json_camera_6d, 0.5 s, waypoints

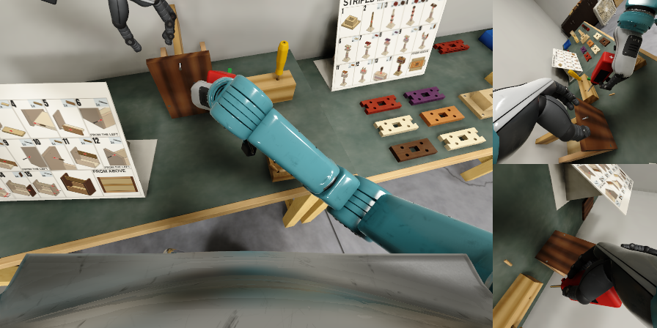R -53 -169 500, 28 -45 85, -96 -17 23, 24, tips 13 23 124, 21 51 119, 4 74 125. L -192 -251 436, -5 40 92, -88 41 -22, 47, tips 15 -15 124, 21 -77 125, 4 -78 125. Base. Head 0 62. Camera 1366, 0 -47 -88
{"right": {"position": [-0.053, -0.169, 0.500], "rotation": [-0.039, 0.879, 0.475, -0.959, -0.166, 0.230], "gripper": 0.024, "thumb": [0.013, 0.023, 0.124], "index": [0.021, 0.051, 0.119], "middle": [0.004, 0.074, 0.125]}, "left": {"position": [-0.192, -0.251, 0.436], "rotation": [0.464, 0.820, -0.334, -0.885, 0.410, -0.222], "gripper": 0.047, "thumb": [0.015, -0.015, 0.124], "index": [0.021, -0.077, 0.125], "middle": [0.004, -0.078, 0.125]}, "base": [0.000, 0.000, 0.000], "head": [0.000, 1.084]}

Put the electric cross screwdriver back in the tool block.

{"right": {"position": [-0.049, -0.208, 0.499], "rotation": [-0.276, 0.915, 0.295, -0.899, -0.355, 0.258], "gripper": 0.009, "thumb": [0.018, 0.057, 0.111], "index": [0.020, 0.046, 0.116], "middle": [0.005, 0.057, 0.120]}, "left": {"position": [-0.192, -0.251, 0.436], "rotation": [0.464, 0.820, -0.334, -0.885, 0.410, -0.222], "gripper": 0.047, "thumb": [0.015, -0.015, 0.124], "index": [0.022, -0.077, 0.126], "middle": [0.004, -0.078, 0.125]}, "base": [0.000, 0.000, 0.000], "head": [0.001, 1.083]}
